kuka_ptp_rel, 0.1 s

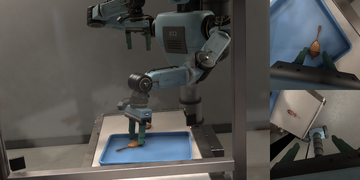R joints 105 20 -77 111 110 -101 95, 325 -29 302, 0 0 -100, 0 -100 0, 110. L joints 65 15 -46 40 47 -82 1, 646 243 27, 17 -4 -98, -22 -97 0, 52. Torso joints 354. Camera 1508 1162 547, -67 -70 -26, -71 70 -8

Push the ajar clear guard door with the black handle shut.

R: PTP_REL {A1 -0.06, A2 -0.05, A3 -0.06, A4 0.03, A5 -0.08, A6 0.06, A7 0.05}
L: PTP_REL {A1 -0.79, A2 3.03, A3 -2.36, A4 7.93, A5 0.50, A6 -2.55, A7 4.65}
